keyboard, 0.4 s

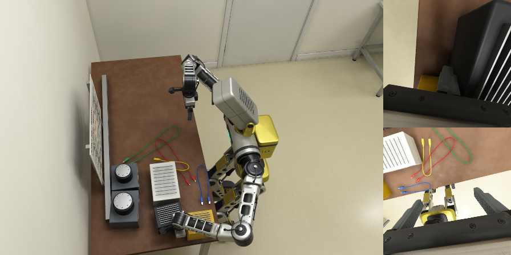R 41 1325 1074, 0 100 0, -16 0 99, 110. L 9 1661 559, -2 99 13, -18 -13 97, 0. Base. Camera 1704, 4 81 58, 100 -5 0

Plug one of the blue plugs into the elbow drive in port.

L> a1 w6
